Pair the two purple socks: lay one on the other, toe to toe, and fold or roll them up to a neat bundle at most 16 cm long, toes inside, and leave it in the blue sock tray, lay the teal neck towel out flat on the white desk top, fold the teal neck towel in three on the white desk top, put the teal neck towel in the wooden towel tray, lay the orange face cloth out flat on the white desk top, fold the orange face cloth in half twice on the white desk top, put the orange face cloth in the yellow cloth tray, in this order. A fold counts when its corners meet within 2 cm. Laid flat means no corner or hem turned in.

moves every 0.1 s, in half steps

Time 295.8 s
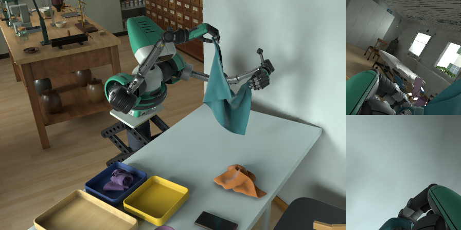C528 R539628650574565518565424510000t515542624i520555625m505554624r488550622l472552609e436676614 L583686669417526451458529586000t515455622i520443626m505445625r487450622l472448609e555722758

R493550463505508509500 L513494524505486476500
R493550463504508511500 L511492523505486476500
R493550463504508511500 L509494522505486476500e506494538
R494552462506506510500 L507494521504486478500
R495552460506508510500 L507496521504486478500
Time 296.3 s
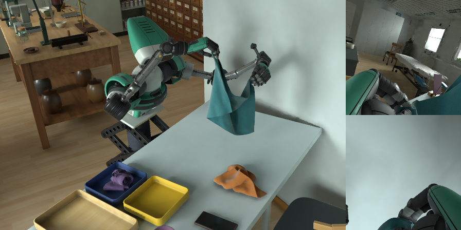C528 R537641640569570516571429503000t514542624i520555625m505554624r488550622l472552609e429682611 L587686674431544443454534582000t515455622i520443626m505446625r487450622l472448609e557721766

R495552460506508510500 L508496520506486478500
R494552462506508510500e470518494 L508496520506486478500
R494552462506508510500 L506498519506486478500
R494552462506508510500 L506498519506486478500
R496552462507508508500 L506498519508486479500
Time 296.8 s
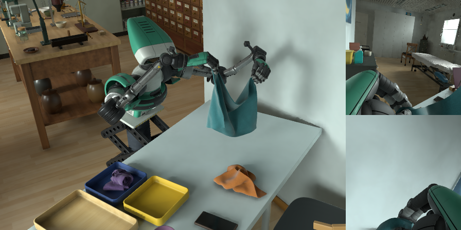C528 R536655630565575515576435494000t514542624i520555625m505554624r488550622l472552609e422687609 L589686678448559438451539578000t515455622i520443626m505446625r487450622l472448609e557720774

R497550465509508509500 L506496519507486481500
R496550462509508509500 L506496519507484481500
R496550462509508509500 L505498518507486481500
R496552462509508509500 L504498515507486481500
R498554463510508507500 L504498515507486481500
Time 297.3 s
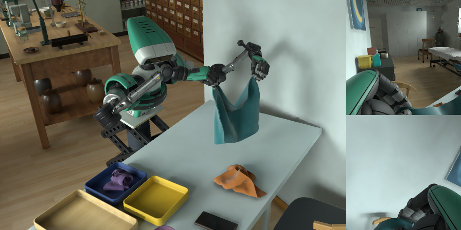C528 R535668621560578517580442483000t514542624i520555625m505554624r488550622l472552609e417692609 L592686682466569437448542574000t515455622i520443626m505446625r487450622l472448609e557718781

R498554463512508508500e478512500 L504498515507486481500
R498552463512508508500 L506500516507486481500
R495550464512508508500 L506500516509486482500
R497552465512508508500 L504500515508486484500
R496552462512510508500 L503500512508486484500
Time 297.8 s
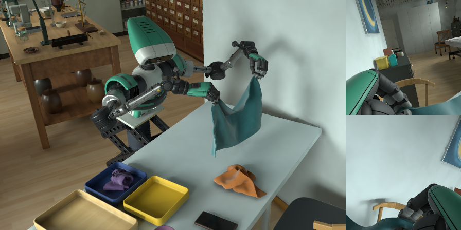C528 R534681612556580522582450472000t514542624i520555625m505554624r488550622l472552609e412695609 L594686686485577438446546571000t515455622i520443626m505446625r487450622l472448609e556717787

R498548463513510506500 L504500511507488486500
R499530475 L503500508505492489500
R498512490504502502500
R500500500
hold
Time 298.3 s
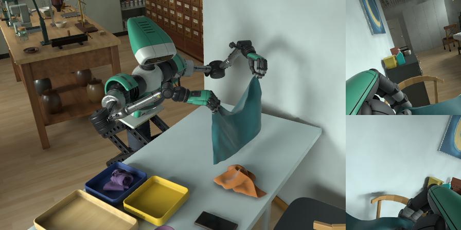C528 R534687608555580523582453467000t514542624i520555625m505554624r488550622l472552609e411697609 L594687687493580440446547569000t515455622i520443626m505446625r487450622l472448609e556716790

hold
hold
L500498500
hold
hold
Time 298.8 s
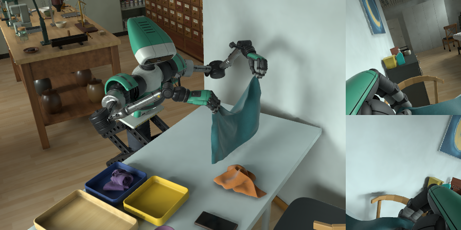C528 R534687608555580523582453467000t514542624i520555625m505554624r488550622l472552609e411697609 L594687687493580440446547570000t515455622i520443626m505446625r487450622l472448609e556716789

hold
hold
R499508497 L506508505
R500516496 L513516511
R502522492 L519522516
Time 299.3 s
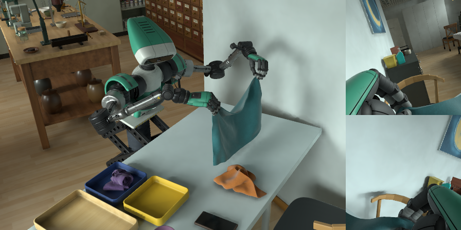C528 R534689607555580523582453467000t514542624i520555625m505554624r488550622l472552609e411698609 L596688688493580440446547570000t515455622i520443626m505446625r487450622l472448609e555717790

R502522492 L519520516
R502522492 L517522515
R502522492 L515520514
R502520492 L515522516
R499518493 L515520516
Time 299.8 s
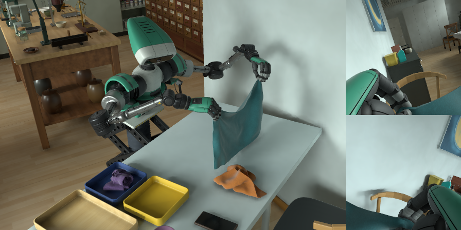C528 R535695605555580523582453467000t514542624i520555625m505554624r488550622l472552609e410699609 L600695692493580440446547570000t515455622i520443626m505446625r487450622l472448609e554719793

R500512496 L511514510
L505506504
hold
hold
hold
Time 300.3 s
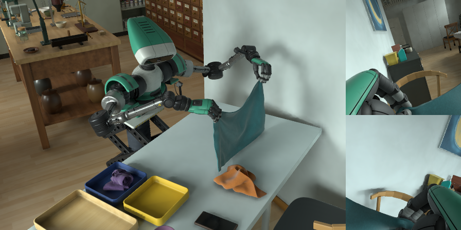C528 R535696605555580523582453467000t514542624i520555625m505554624r488550622l472552609e410700609 L601696693493580440446547569000t515455622i520443626m505446625r487450622l472448609e553719795

hold
hold
hold
hold
hold
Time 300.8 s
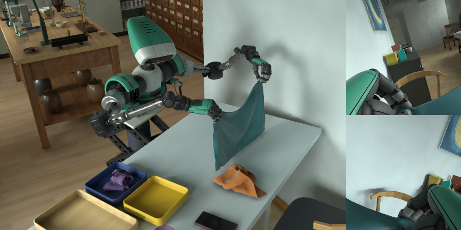C528 R535696605555580523582453467000t514542624i520555625m505554624r488550622l472552609e410700609 L601696693493580440446547569000t515455622i520443626m505446625r487450622l472448609e553719794

hold
hold
R498498499500498500500
hold
hold
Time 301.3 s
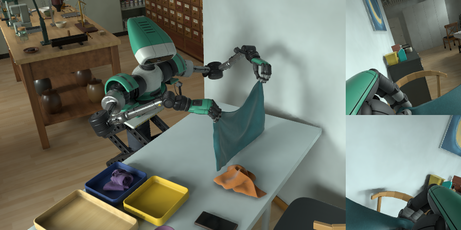C528 R535696605555580524582453468000t514542624i520555625m505554624r488550622l472552609e410700609 L601696693493580440446547569000t515455622i520443626m505446625r487450622l472448609e553719794

hold
hold
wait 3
R497482496 L500482500
R495468493 L501466503e508480493
R493462492 L501460503
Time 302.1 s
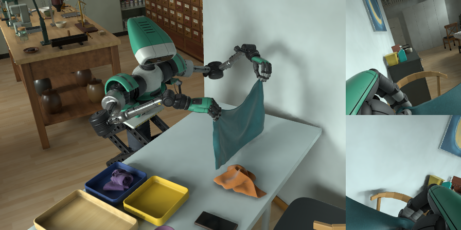C528 R534693604555580524582453467000t514542624i520555625m505554624r488550622l472552609e410699609 L602693693493580440446547570000t515455622i520443626m505446625r487450622l472448609e554718794

R492472494 L498468504
R495480493 L499480502
R497486496 L499488502
R496496500 L496498503
R490504506 L490504506
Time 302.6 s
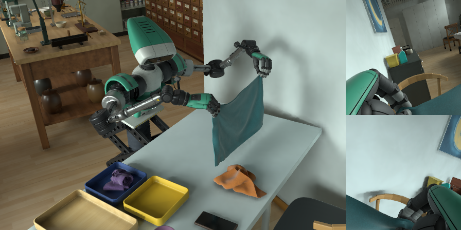C528 R533688603555580524582453468000t514542624i520555625m505554624r488550622l472552609e411698609 L601688694493580440446547570000t515455622i520443626m505446625r487450622l472448609e555716793

R484512510e478496505 L485512513
R479518516 L480516515
R476522517 L476520517
R475530519 L476526517
R477530515 L479528516
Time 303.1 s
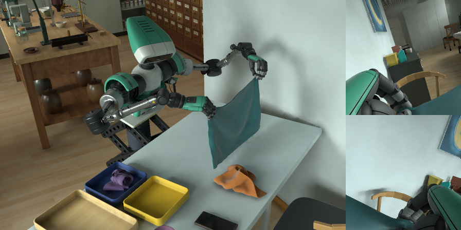C528 R528693606555580524582453467000t514542624i520555625m505554624r488550622l472552609e404698610 L597693697493580440446547569000t516455622i520443626m505446625r487450622l472448609e551717800

R477532515 L481530515
R477534515499498502500 L480534515502502501500
R479538516499496502500 L479538516
R480542515 L479544516500504500500
R480546515502496501500 L479546516500504500500
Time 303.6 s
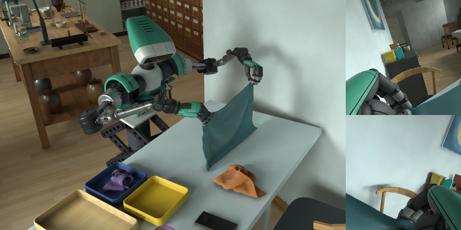C528 R523702610554580524583453469000t514542624i520555625m505554624r488550622l472552609e396699613 L592702701492580441446547570000t516455622i520443626m505446625r487450622l472448609e546718810

R479546516 L479544516500504500500
R476546517500496500500 L480542519500504500500
R475542519500496500500 L479544521
R474542521500496500500 L475544519502504501500
R473544523500496500500 L473544520502504501500
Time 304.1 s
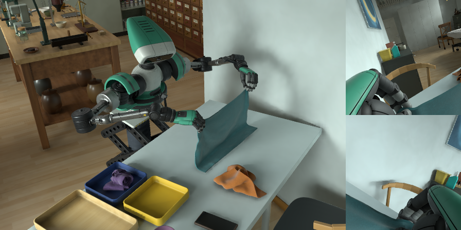C528 R517714615554580526584453471000t514542624i520555625m505554624r488550622l472552609e388699616 L586713706491580441448547572000t516455622i520443626m505446625r487450622l472448609e538717819

R474546521502496501500 L473546520502504501500
R473546520502496501500 L472548522501504503500
R472546522501496503500 L472546522502506501500
R470544521499496502500 L471546524
R472542522499496502500e477500515 L469544523502504501500
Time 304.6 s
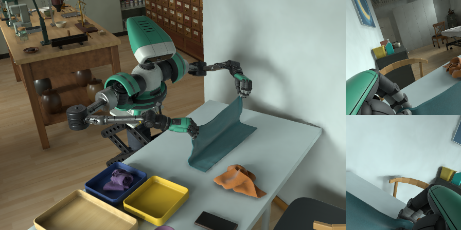C528 R510725620552581528585454474000t514542624i520555625m505554624r488550622l472552609e381697620 L579725711488580442451546574000t516455622i520443626m505446625r487450622l472448609e530727822

R472544522501494503500 L469544523501504503500e461544508
R473544520 L473544520502506501500
R473538518502496501500 L474538521502506501500
R472544522501494503500 L472542522504506502500
R473542520501494503500 L473542520504506502500
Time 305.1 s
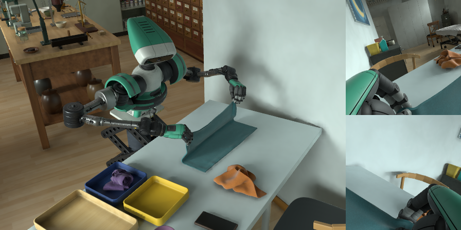C528 R503736625550581531586455477000t514542624i520555625m505554624r488550622l472552609e376696624 L572736716485581443453545576000t516455622i520443626m505446625r487450622l472448609e519737824

R473542520501494503500 L473542520502506501500
R471540519501494503500 L471540519502506501500
R470538521501494503500 L470538521504506502500
R471536519500494504500 L470536521504506502500
R473534520500494504500 L473534520504506502500
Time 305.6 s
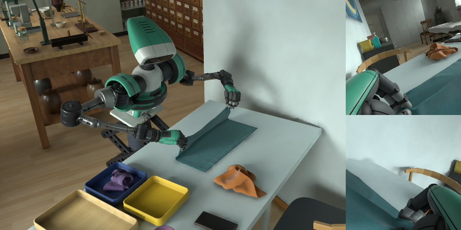C528 R497745630547582533588457480000t514542624i520555625m505554624r488550622l472552609e372695627 L565745721482582446456543579000t516455622i520443626m505446625r487450622l472448609e509742825

R473530518500496504500 L475530519503504504500
R473528518501496503500 L475528519504504502500
R473526518501494503500 L474526521504506502500
R476524517500494504500 L475524519504506502500
R478524518502496505500 L478524518505504503500
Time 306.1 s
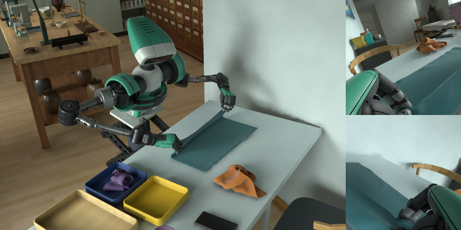C528 R489753635543583535590460485000t514542624i520555625m505554624r488550622l472552609e369696630 L558753727478583449459540582000t516455622i520443626m505446625r487450622l472448609e501745826

R478524518502496505500e488508512 L479524516504504502500
R477522515500496504500 L479522516504504502500
R479520516500496504500 L477520515504506502500
R481518517500496504500 L480516515505506503500
R481516515501496503500 L481514515e485490508
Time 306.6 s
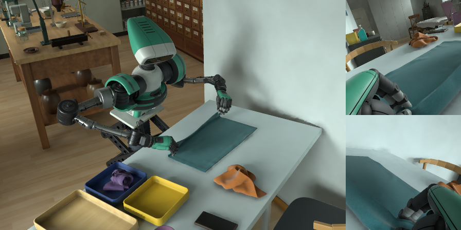C528 R484759639538585537592464487000t514542624i520555625m505554624r488550622l472552609e366696632 L553759731475584452462537585000t516455622i520443626m505446625r487450622l472448609e495745827

R480514513500496504500 L482512514504504502500
R482510514500496504500 L480512513504504502500
R488506510 L488508507
hold
hold
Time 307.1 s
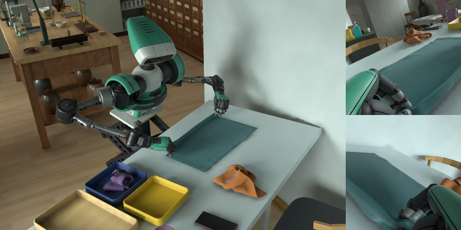C528 R480761642535585538593466489000t514542624i520555625m505554624r488550622l472552609e365696634 L549761733473585455463534586000t516455622i520443626m505446625r487450622l472448609e492743828

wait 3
R500500500
hold
B497501498
B486505492
B473510485
B465513481
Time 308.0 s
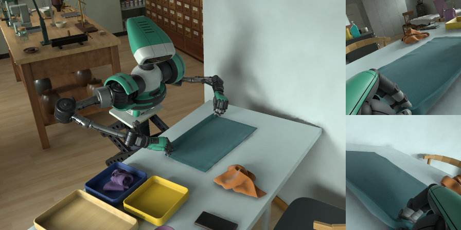C528 R476762645536585538593466487000t514542624i520555625m505554624r488550622l472552609e360696640 L547761734472585456465534587000t516455622i520443626m505446625r487450622l472448609e491743832

B468511483
B481507490
R503504493502500501500
hold
hold
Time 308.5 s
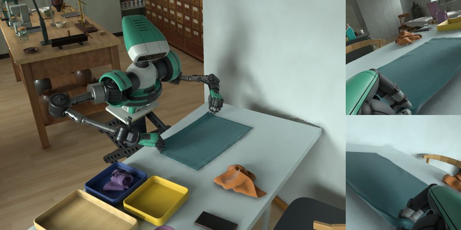C528 R468762652537585537593466484000t514542624i520555625m505554624r488550622l472552609e352696650 L541761739471585457468534588000t516455622i520443626m505446625r487450622l472448609e489743837

hold
hold
hold
hold
hold
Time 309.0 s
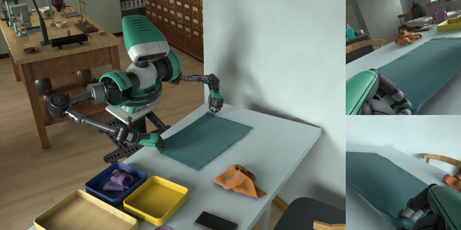C528 R468761652537585537593466484000t514542624i520555625m505554624r488550622l472552609e352696650 L541761739471585456468534588000t516455622i520443626m505446625r487450622l472448609e489743837

hold
hold
Rt504524488i500486494m500494497 Lt502482491
Rt503515494i500492497m500497499r500503500l500502500 L500500500t501491496i500511496m500503499r500497500l500497500
R498502499t501499499i500502499m499504500r500507500l500507500 L499502502t500505501i501501498m499496500r500492500l500493500
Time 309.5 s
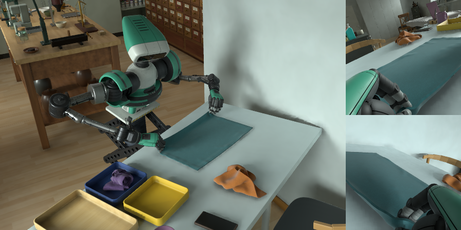C528 R468761652537585537593466485000t515541624i522555625m505554624r488551622l472553609e352696650 L541761740471585456468534588000t516455622i520443626m505445625r487448622l472447609e489743837

Rt500495501i499503500m499504501r500507500l500505500 Lt499510503i501499500m499496501
R496500500t500488501i499509500m500510501r500507499l499510500 L500500504t499517503i500493500m500490501r501492499l499490500
Rt501491501i500505501m500504501r500505500l500505500 Lt499512502i500496500m500496500r500496500l500495500
R496498498t500491500i500507500m500507500r500509500l500508500 L500500504t500510501i500493500m500493500r500492500l500493500
R496498498t500498500i500501500m500501500r500505500l501503500 L500500504t500501500i500499500m500499500r500497500l501498500
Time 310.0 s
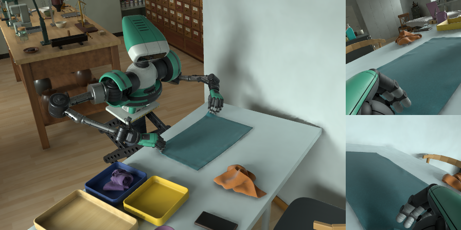C528 R467762652537585537593466485018t515530624i521563625m504563625r488563622l472564609e352696651 L541761740471585456468534588020t515472625i521436625m504436625r487437622l472435609e488743837

R495498497t500494500i500506500m500506500r500508500l500508500 L501500507t501504500i500494500m500494500r500493500l501493500
R495500497t500498500i500502500m500502500r500503500l500503500 L501498507t500500499i500499500m500499500r500498500l500497500
R494500495t500493500i500507500m500507500r500507500l500508500 L503498508t500506500i500493500m500493500r500493500l500492500
R493500492t500499500i500501500m500502500r500501500l500501500 L505498509t500501500i500499500m500499500r500498500l500498500
R491498487t500494500i500506500m500506500r500506500l500506500 L509498513t500507500i500494500m500493500r500493500l500493500
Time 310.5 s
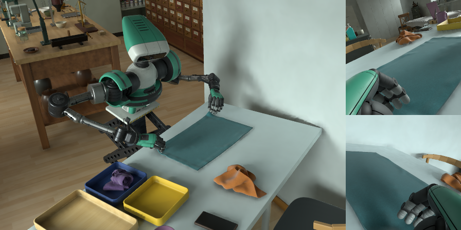C528 R465761650537585537593466485029t515525624i521569625m504569625r488569622l472571609e351696652 L542761742471585456468534588029t515475625i521431626m504431625r488431622l472428609e487743838

R487496480499500502500t500498500i500502500m500502500r500502500l500501500 L515496520501500498500t500502500i500499500m500499500r500498500l500499500
R483492472496498503500t500493500i500507500m500507500r500507500l500507500 L523492527504500497500t500507500i500493500m500493500r500493500l500494500
R480490468496496505500t500498500i500501500m500501500r500501500l500502500 L526488528506502496500t500501500i500498500m500499500r500499500l500499500
R483488467496496505500t500494500i500505500m500505500r500505500l500506500 L524484523506502496500t500506500i500494500m500494500r500495500l500494500
R488484470493496505500 L519482516507502495500
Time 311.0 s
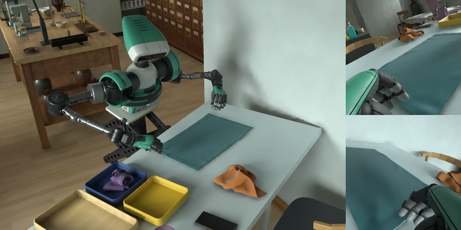C528 R461759643534587535594468488041t515519624i521575625m504575625r488575622l472578609e349695654 L547759748473587460469532590041t515481624i521425626m504425625r487425622l472422610e489742838

R495476473490494506500 L513476504508504493500
R502466477489492508500 L512466494512506490500m500499500
R517450475486490511500 L511452487515508487500
R529436472482486514500 L511440483518512486500
R540422468479482516500 L511428477519514483500
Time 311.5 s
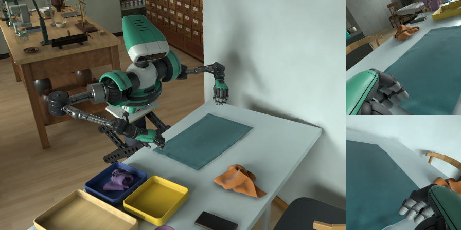C528 R464748636523594526597476500046t515516624i521577625m504577625r488577622l472580609e352693651 L551748747479594472479523595046t515484624i521423626m504423625r487423622l472420610e500737839

R541420466477482515500 L512426475520514481500
R529444476484488510500 L509448482513510486500
hold
R502496501
hold
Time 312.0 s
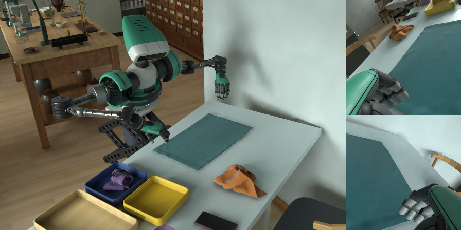C528 R469739632515597519598483508046t515516624i521577625m504577625r488577622l472580609e358695643 L552740744485597481486517598046t515484624i521423626m504423625r487423622l472420610e512729839

hold
hold
Le500522487
Le501544476
Le501554465
